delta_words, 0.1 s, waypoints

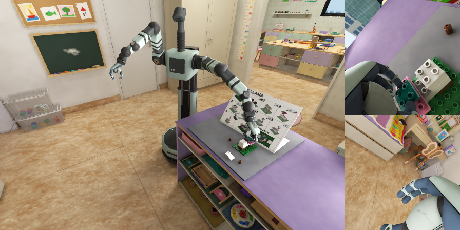R -429 419 1175, 0 100 1, -100 0 -2, 47, tips 13 9 104, 20 69 105, 5 69 105, -8 34 55. L 448 684 751, -13 99 5, -50 -11 86, 17, tips 14 -19 91, 14 -58 91, 6 -38 53, -8 -36 46. Base. Camera 752, -2 55 84, 100 3 0

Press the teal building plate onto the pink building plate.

R right 0 open 1t500500500i500499500m501500500r500500500 L down 1 close 15t501494498i501507499m500500500r500501501 B500500500
